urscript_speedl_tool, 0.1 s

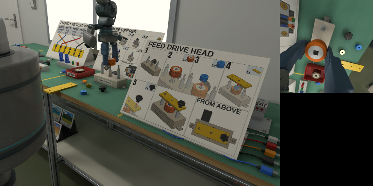R -153 248 1009, 0 100 0, -59 0 -81, 56. Base. Camera 364, 2 37 93, 100 -6 0

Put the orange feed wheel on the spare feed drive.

speedl(in_tool([0.002, -0.009, 0.018, 0.00, 0.00, 0.00]), a=5)
rq_move(123)
set_base([0.000, 0.000, 0.00])
